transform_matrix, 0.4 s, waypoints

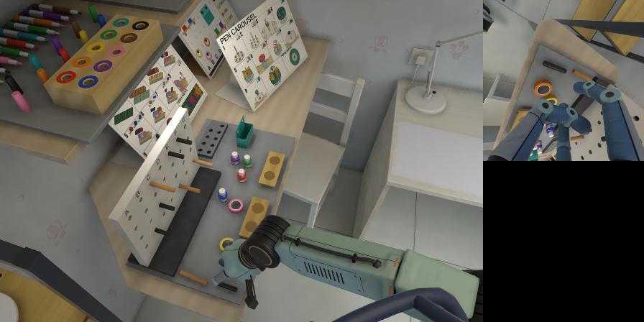R 385 29 100, 40 10 -91, 89 21 41, 38, tips 0 29 102, 23 13 147, -23 13 147. Camera 155 264 938, 36 -51 -78, -84 -53 -4
matrix: -0.227 0.890 0.396 0.385 0.974 0.205 0.096 0.029 0.004 0.408 -0.913 0.100; gripper: 0.038; thumb: 0.000 0.029 0.102; index: 0.023 0.013 0.147; middle: -0.023 0.013 0.147

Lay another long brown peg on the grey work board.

matrix: -0.230 0.858 0.459 0.484 0.973 0.201 0.111 -0.013 0.003 0.472 -0.881 0.223; gripper: 0.039; index: 0.024 0.013 0.147
